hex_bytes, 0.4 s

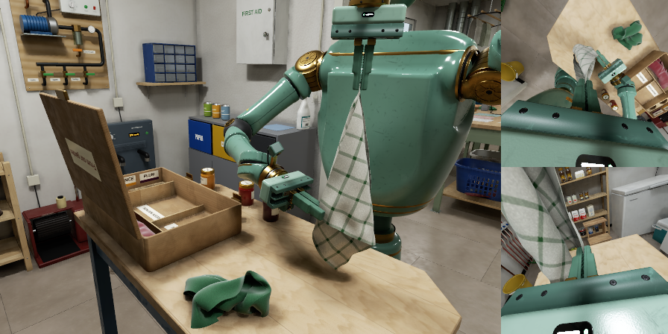R 140 269 572, 61 20 -77, -78 0 -62, 2. L 193 24 582, 0 100 0, -96 0 30, 2. Base. Camera 438, 0 30 95, 100 -1 0

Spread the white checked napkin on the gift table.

800800800800800800FE5800800800800800800FFF800800800
